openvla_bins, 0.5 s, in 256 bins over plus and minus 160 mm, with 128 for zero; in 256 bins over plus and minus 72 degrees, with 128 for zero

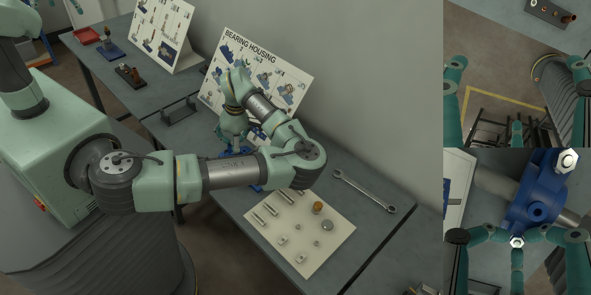R 38 -9 960, 0 67 75, -81 44 -39, 23, tips 0 -20 133, 17 10 133, -17 10 133. L -586 -485 1057, 0 67 74, 100 -3 3, 142, tips 0 82 147, 71 -41 147, -71 -41 147. Base. Camera 792, 0 -67 -75

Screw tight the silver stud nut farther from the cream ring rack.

128 128 128 128 128 128 19 128 134 128 122 124 128 130 126 128 128 128 128 128 128 128 255 128 128 128 128 128 128 128 128 128 128 128 128
